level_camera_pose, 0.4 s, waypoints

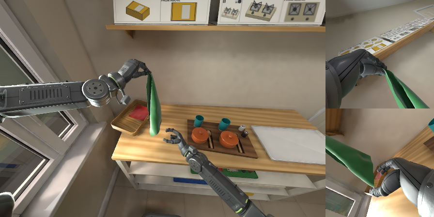R 20 509 346, -97 -4 25, 24 8 97, 50, tips 13 8 104, 20 71 105, 5 71 105, -8 34 55, -18 33 50. L -66 188 429, 55 47 69, -29 88 -37, 0, tips 13 -37 105, 24 -43 106, 5 -40 105, -8 -36 47, -18 -35 42. Base. Head 4 42. Camera 1529, 0 67 74, 100 0 0
R505627336403496525524508597050t500500500i500500500m500500500r500500500l500500500 L484547357555547569471588463000t500500500i500500500m500500500r500500500l500500500 B500500500 E500500

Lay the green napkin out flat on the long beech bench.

R499634340411468533516545588050i500499500r500500501l500500501 Lt503472488i493512495m499512493r499501500l501501501
